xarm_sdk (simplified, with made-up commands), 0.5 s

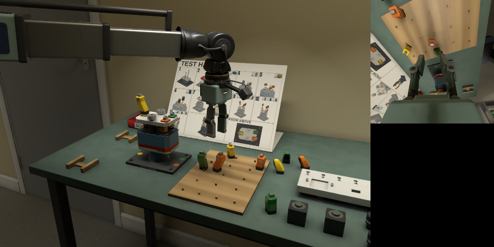R 575 -536 137, 0 0 -100, -96 26 0, 36. Base. Camera -176 -850 456, 82 45 -35, 47 -88 -2
arm.set_servo_cartesian([575.0, -535.8, 137.3, -179.8, 0.2, -105.2])
arm.set_gripper_position(319)
base.move(0.0, 0.0, 0.0)

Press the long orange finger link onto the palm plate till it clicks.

arm.set_servo_cartesian([574.8, -541.1, 101.1, -179.9, 0.0, -107.1])
base.move(0.0, 0.1, 0.0)
